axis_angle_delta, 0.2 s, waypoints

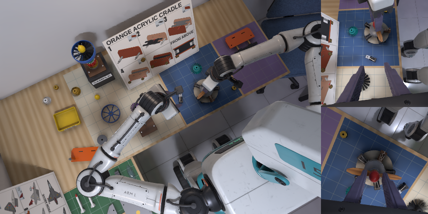R 391 -79 100, 0 0 -100, -34 94 0, 38. L 391 107 186, 6 -42 -91, -99 -14 0, 50. Base. Camera 228 259 1124, 17 -9 -98, -45 -89 0

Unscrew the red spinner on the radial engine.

right position: 0.0 0.0 0.0; rotation: 0.00 0.00 -1.00 26.0
left position: 0.0 0.0 0.0
base: 0.0 0.0 0.0
